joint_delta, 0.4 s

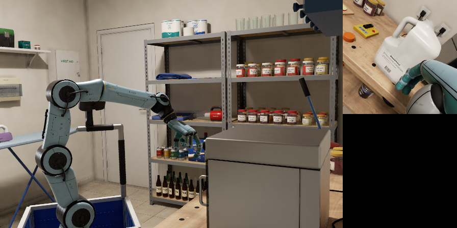R joints -109 -17 19 102 -36 60 70, 179 494 146, 1 0 -100, 60 80 1, 70, tips 18 12 148, 28 99 149, 7 99 149, -12 48 79, -25 46 71. Camera 1584 51 470, -96 26 -10, 26 97 -3

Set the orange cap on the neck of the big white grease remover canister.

R448610501402508469487501t500500500i500500500m500500500r500500500l500500500
